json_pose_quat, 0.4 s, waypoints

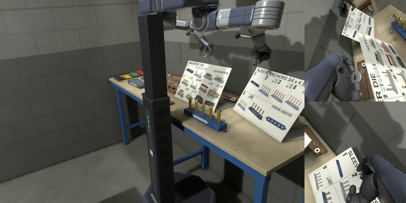R 412 -221 306, 0 0 -100, 91 42 0, 24, tips 17 20 106, 17 74 108, 7 44 74, -10 41 66, -21 39 59. L 375 209 307, 0 0 -100, -34 94 0, 16, tips 17 -25 107, 17 -68 108, 6 -44 67, -10 -42 60, -22 -40 54. Base. Camera -554 -1113 595, 33 88 -35, 92 -38 -8
{"right": {"position": [0.412, -0.221, 0.306], "rotation": [0.000, -0.539, -0.842, 0.001], "gripper": 0.024, "thumb": [0.017, 0.020, 0.106], "index": [0.017, 0.074, 0.108], "middle": [0.007, 0.044, 0.074], "ring": [-0.010, 0.041, 0.066], "little": [-0.021, 0.039, 0.059]}, "left": {"position": [0.375, 0.209, 0.307], "rotation": [0.002, 0.174, -0.985, -0.001], "gripper": 0.016, "thumb": [0.017, -0.025, 0.107], "index": [0.017, -0.068, 0.108], "middle": [0.006, -0.044, 0.067], "ring": [-0.010, -0.042, 0.060], "little": [-0.022, -0.040, 0.054]}, "base": [0.000, 0.000, 0.000]}

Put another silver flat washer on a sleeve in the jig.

{"right": {"position": [0.413, -0.220, 0.306], "rotation": [0.003, -0.542, -0.840, -0.001], "index": [0.017, 0.073, 0.107], "middle": [0.007, 0.044, 0.073], "little": [-0.021, 0.039, 0.058]}, "left": {"position": [0.376, 0.209, 0.308], "rotation": [0.000, 0.176, -0.984, 0.001], "gripper": 0.013, "thumb": [0.017, -0.026, 0.106], "index": [0.017, -0.064, 0.106], "little": [-0.021, -0.040, 0.053]}, "base": [-0.006, -0.002, 0.221]}
